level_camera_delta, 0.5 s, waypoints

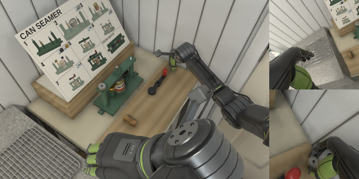R 180 796 730, 0 100 0, 4 0 100, 21, tips 15 29 124, 24 64 125, 6 67 125, -10 40 63, -21 40 56. L -20 428 137, 0 100 0, 92 0 -39, 96, tips 15 12 123, 21 -106 124, 4 -106 125, -13 -107 122, -28 -104 102. Base. Camera 825, -1 80 60, 100 1 0

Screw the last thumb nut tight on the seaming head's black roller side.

R478423494500471501485t502514496i499492498m500492498r500501494l500501496 L500500500 B500500500
